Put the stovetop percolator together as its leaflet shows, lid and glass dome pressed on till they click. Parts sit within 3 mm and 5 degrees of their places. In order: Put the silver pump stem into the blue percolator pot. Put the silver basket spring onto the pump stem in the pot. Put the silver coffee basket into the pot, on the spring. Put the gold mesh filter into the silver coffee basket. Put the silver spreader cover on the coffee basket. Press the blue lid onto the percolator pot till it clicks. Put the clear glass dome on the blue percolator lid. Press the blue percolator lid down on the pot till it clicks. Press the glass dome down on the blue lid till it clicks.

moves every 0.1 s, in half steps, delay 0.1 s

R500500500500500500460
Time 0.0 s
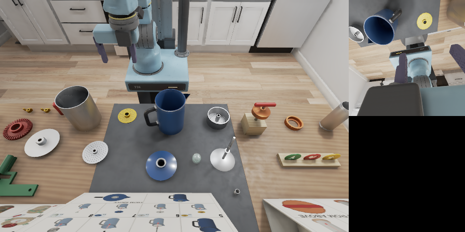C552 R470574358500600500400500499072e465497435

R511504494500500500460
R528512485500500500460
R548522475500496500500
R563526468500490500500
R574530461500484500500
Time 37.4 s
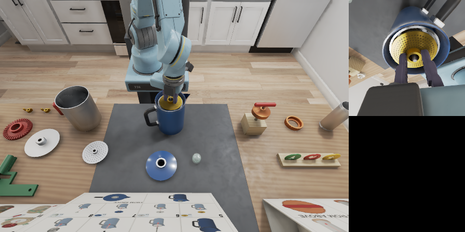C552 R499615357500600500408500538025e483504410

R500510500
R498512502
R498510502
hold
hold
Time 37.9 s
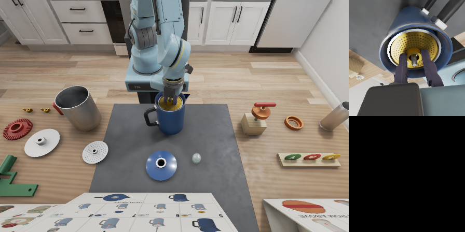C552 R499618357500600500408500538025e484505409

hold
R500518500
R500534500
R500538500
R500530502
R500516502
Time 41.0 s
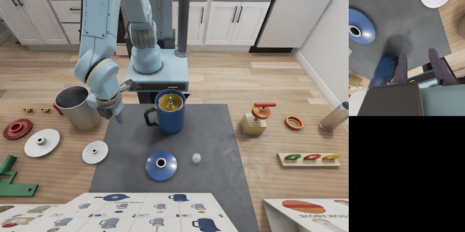C552 R452618334501600499408501538037e467510394

R425562467500502502500
R423558465
R429560466
R442562472
R462556480
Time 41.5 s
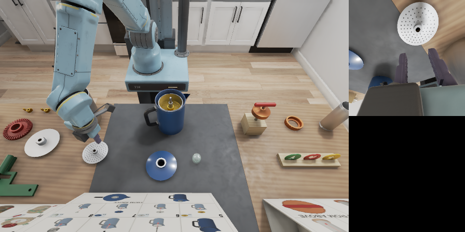C552 R430637324500600500408500539037e453526375

R481544487
R495528495
R500514498
R500502500
hold
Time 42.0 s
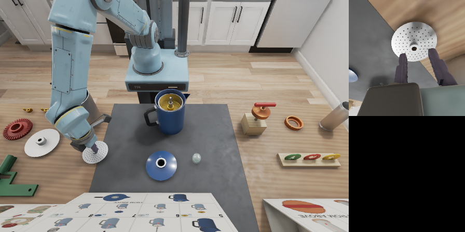C552 R428644322500600500408500539037e450531371

hold
R502512502
R502526502500498500500
R502530502
R501526504
R498520502
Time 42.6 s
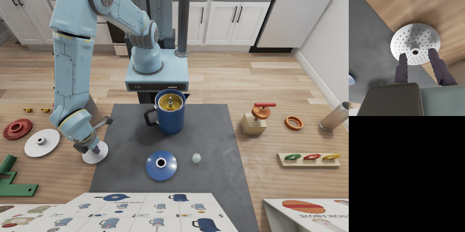C552 R428648322500600500407500538037e450533369

R496516501
hold
hold
hold
R500500500500500500463
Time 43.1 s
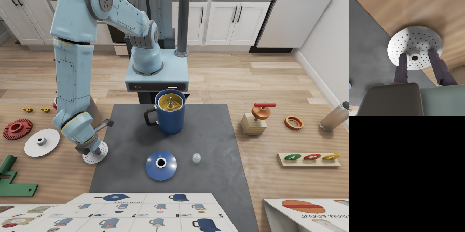C552 R428651323500600500407500538037e449535368

hold
hold
hold
hold
hold
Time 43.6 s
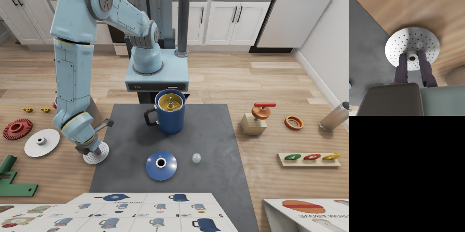C552 R428651323500600500407500538019e449535368

R502490502
R505472503
R516448507
R533430514
R551424524
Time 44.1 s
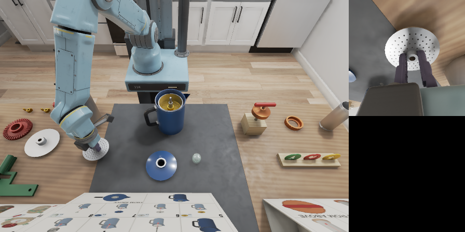C552 R430643324500600499408500538019e451531371

R562430532
R567434537
R570432540
R572430540
R571434536
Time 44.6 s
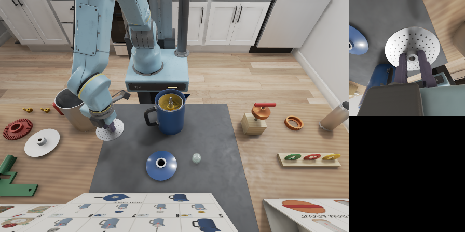C552 R448623334500600499408500538019e463515387

R573436534
R577438535
R580442537
R582450538
R584466540
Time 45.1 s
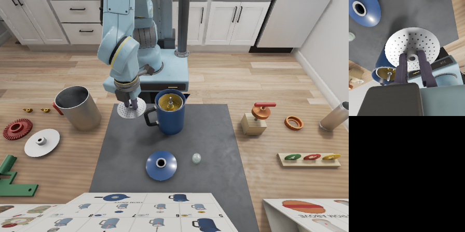C552 R472605345500600499408500538019e473503409

R587488546
R587502546
R585504542
R571506534
R549514522
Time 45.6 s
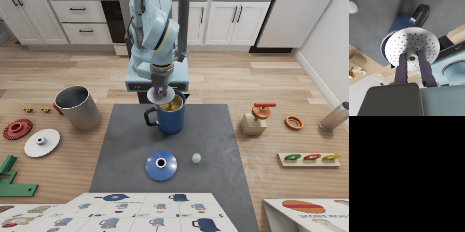C552 R493604355499600499407500538019e477501416

R530516509
R513508502
hold
hold
R500500500
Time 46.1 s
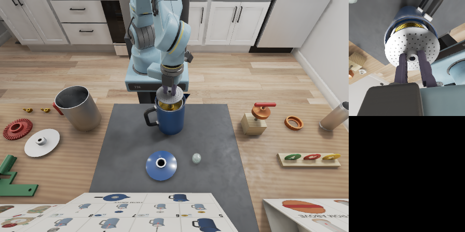C552 R498606357500600500407500538019e479502416

R500502500
R500504502
R502508502
R504510501
R502510502
R500512500
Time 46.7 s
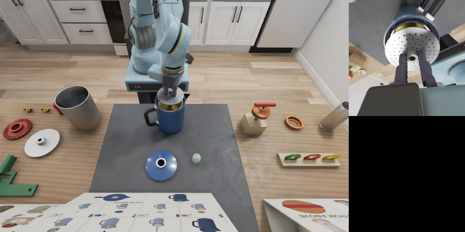C552 R499608358500600500407500538019e480502415

R500512500
R500512500
R500510500
R502510500
R502512500
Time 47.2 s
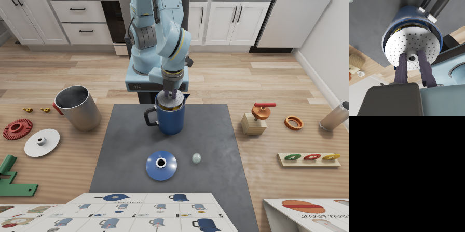C552 R499611358500600500407500538019e481503414

R500512502
R500510500
R500508500
R500508500
R500510500
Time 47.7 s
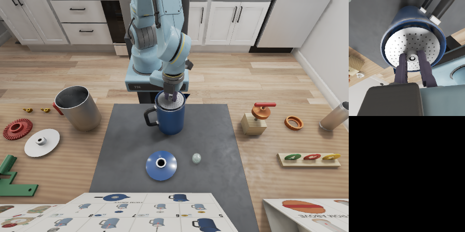C552 R499614358500600500407500538019e482504412

R500512500
R500512500
R500510500
hold
R500500500
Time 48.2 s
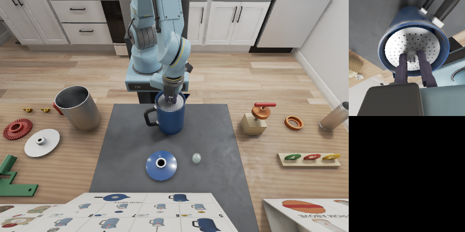C552 R499617358500600500407500538019e483505410

hold
hold
hold
hold
hold
R500500500500500500527
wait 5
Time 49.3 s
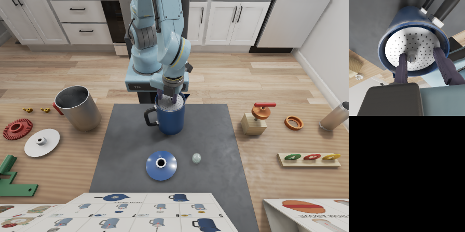C552 R499617358500600500407500538046e483505410

hold
R502498500
R504492497
R503470493
R502448487
R497452460
R491472424
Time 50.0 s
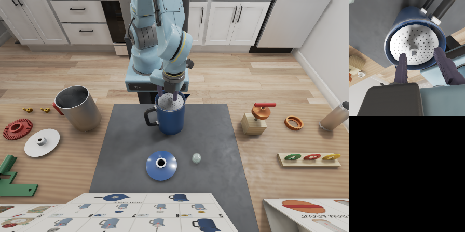C552 R499610356500600499407500538046e481503413

R489504402502502500500
R489528400
R489552404
R491568414
R492576420
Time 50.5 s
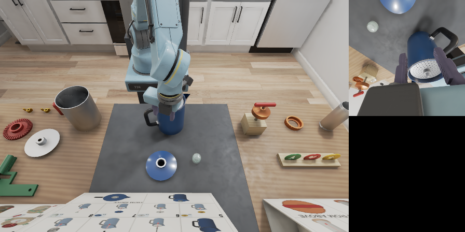C552 R497613332500600501408500539046e484512395

R488580423
R488580433
R492580445
R495572460
R498556478
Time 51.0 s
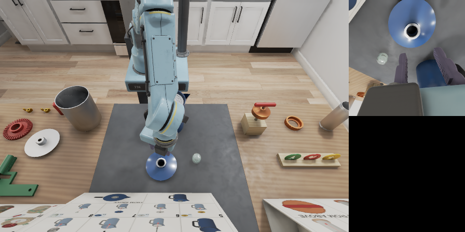C552 R494634313500600501408500539046e486530374

R499530492
R500512498
hold
hold
R502510500500500500506
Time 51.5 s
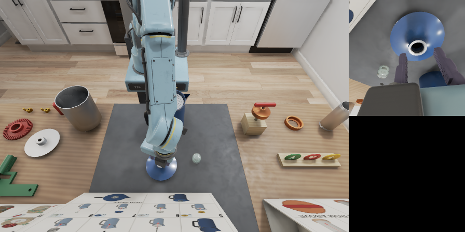C552 R494642310500600500408500539046e487535369

R504520499
R504526497
R500524498
R498516500
R496510503
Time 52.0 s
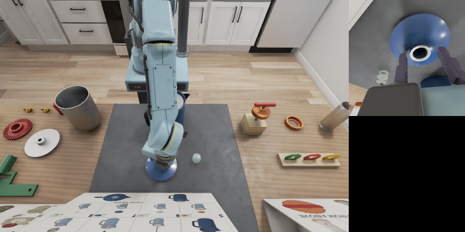C552 R494647309500600500408500539052e487538367

hold
hold
R500500500500498500500
hold
hold
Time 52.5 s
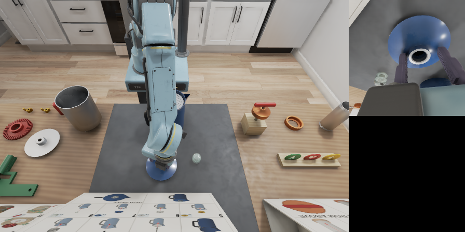C552 R494648310500600500408500538052e487539366

R500500500500500500460
R500500500500500500460
R500500500500500500460
R500500500500500500460
hold
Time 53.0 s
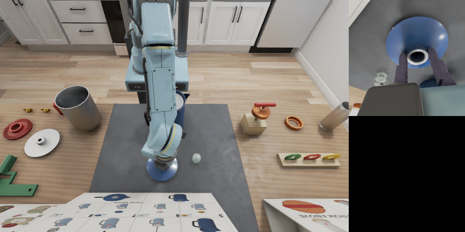C552 R493648309500600500407500538036e487539366

hold
R500496500
R500478502
R501454506
R503428516
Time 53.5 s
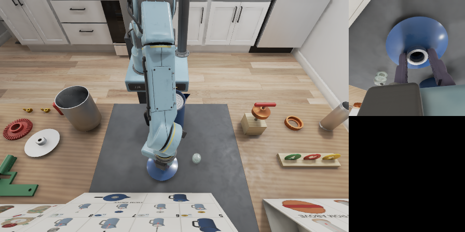C552 R493646310500600500407500538035e487538367

R502412524
R504404534
R505402542
R508400547
R507402554
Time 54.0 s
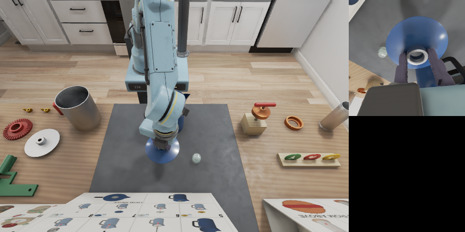C552 R494623317500600500407500538035e485522381

R509408563
R509426574
R511456587
R513484599
R516498601
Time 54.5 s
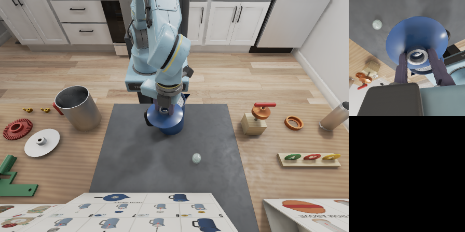C552 R497602336500600500408500538035e482507403

R514504591
R509510563
R507516539
R505512519
hold
